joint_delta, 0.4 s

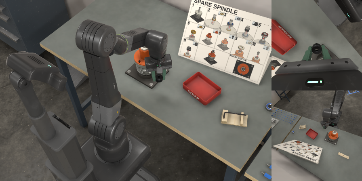R joints -11 14 108 0 58 -37, 399 0 113, 0 0 -100, -74 68 1, 33. Torso joints 421. Base. Camera -405 -671 1349, 43 45 -78, 64 -77 -9

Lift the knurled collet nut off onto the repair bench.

R519574559501365888468 B500500500
